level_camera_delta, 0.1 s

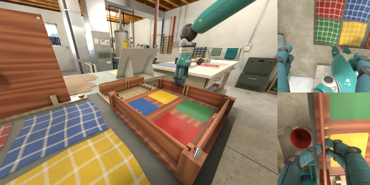R 225 167 467, 1 100 -8, -77 -5 -64, 2, tips 0 -10 144, 12 9 146, -12 9 146. L -363 -271 -115, 0 100 0, 75 0 67, 126, tips 0 75 145, 12 -74 147, -12 -74 147. Base. Head -42 25. Camera 254, 0 42 91, 100 0 0

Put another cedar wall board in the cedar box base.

R500503500500500500498t500521489i500482491m500483492 L500500500 B500500500
